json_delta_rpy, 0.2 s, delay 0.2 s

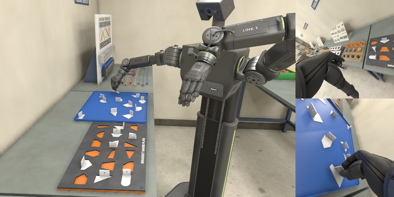R 23 -736 53, 4 -25 -97, 99 12 1, 0, tips 13 35 104, 19 46 105, 6 46 105, -8 34 53, -17 33 47. L 459 116 324, 0 0 -100, -100 0 0, 81, tips 13 10 103, 18 -89 104, 3 -90 105, -11 -90 102, -24 -88 86. Base. Camera 1067 445 571, -72 -60 -35, -65 76 4

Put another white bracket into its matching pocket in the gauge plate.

{"right": {"position": {"x": 40.5, "y": 25.1, "z": 1.3}, "rotation": {"roll": 0.3, "pitch": 0.4, "yaw": 7.6}, "ring": {"ring_x": 0.1, "ring_y": -0.1, "ring_z": -1.6}, "little": {"little_x": 0.0, "little_y": 0.0, "little_z": -1.0}}}
